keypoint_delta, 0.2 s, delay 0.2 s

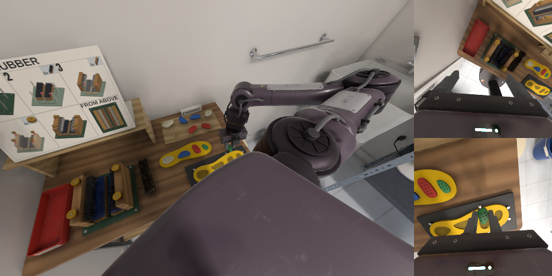R 110 565 352, 0 100 0, 97 0 23, 24. L -506 227 61, 0 100 0, 66 0 75, 110. Base. Head -49 54. Camera 1447, 0 82 58, 100 0 0

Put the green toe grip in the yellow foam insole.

R550527479505500507496500491 L500500500 B500500500
